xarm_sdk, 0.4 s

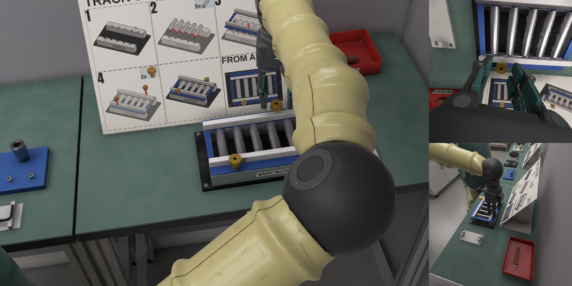R 783 28 947, 0 0 -100, -70 71 0, 40. Camera 219 -543 1700, 38 55 -74, 77 -63 -7
arm.set_servo_cartesian([782.7, 27.9, 946.6, -179.8, -0.1, -135.3])
arm.set_gripper_position(304)

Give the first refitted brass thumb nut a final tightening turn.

arm.set_servo_cartesian([779.2, 27.0, 939.0, -179.8, -0.1, -135.3])
arm.set_gripper_position(266)
